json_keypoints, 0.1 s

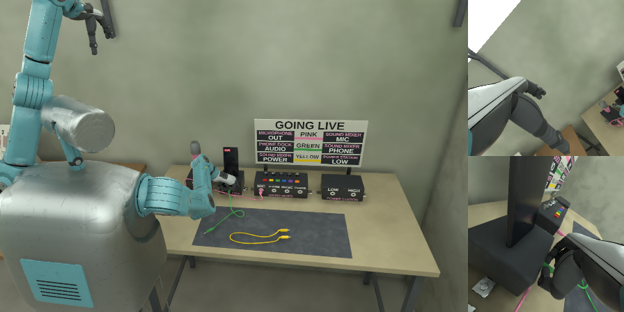R 605 -304 30, 20 -2 -98, 2 -100 2, 0, tips 15 36 105, 19 56 108, 7 45 63. L 390 30 769, 23 0 -97, -97 0 -23, 96, tips 15 12 123, 21 -106 124, 4 -106 125. Base. Camera -617 -588 967, 84 17 -51, 17 -98 -6
{"right": {"points": [581.2, -301.4, 147.3, 604.7, -293.8, 29.5, 605.1, -313.8, 29.9], "thumb": [15.1, 36.1, 105.3], "index": [18.5, 56.1, 108.1], "middle": [6.6, 44.5, 62.8]}, "left": {"points": [362.4, 29.8, 886.1, 333.1, 29.5, 756.1, 446.1, 29.9, 782.3], "thumb": [15.2, 12.0, 123.1], "index": [21.2, -105.7, 124.2], "middle": [4.1, -106.2, 125.3]}, "base": [0.0, 0.0, 0.000]}

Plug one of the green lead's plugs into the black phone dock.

{"right": {"points": [586.4, -298.8, 148.2, 610.3, -290.7, 30.5, 610.8, -310.7, 30.9], "thumb": [16.1, 40.1, 103.3], "index": [19.5, 52.1, 106.1], "middle": [6.6, 44.6, 62.8]}, "left": {"points": [365.2, 30.2, 885.5, 335.6, 29.8, 755.6, 448.6, 30.3, 781.6]}}
